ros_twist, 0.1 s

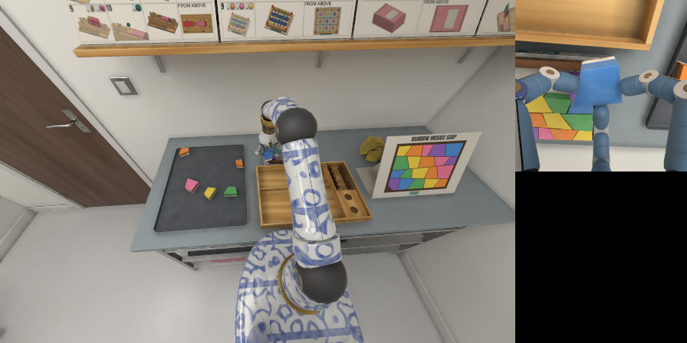R 625 59 97, 0 0 -100, 42 91 0, 37, tips 0 -33 134, 25 15 133, -15 9 130. Base. Camera 15 146 745, 61 -4 -79, -6 -100 0

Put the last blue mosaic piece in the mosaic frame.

twist: {linear: {x: 0.106, y: -0.189, z: -0.046}, angular: {x: -0.03, y: 0.03, z: -0.44}}
gripper: {position: 0.023}
thumb: {thumb_x: 0.000, thumb_y: 0.000, thumb_z: 0.000}
index: {index_x: 0.000, index_y: 0.000, index_z: 0.000}
middle: {middle_x: 0.000, middle_y: 0.000, middle_z: 0.000}
cmd_vel: {linear: {x: 0.000, y: 0.000}, angular: {z: 0.00}}
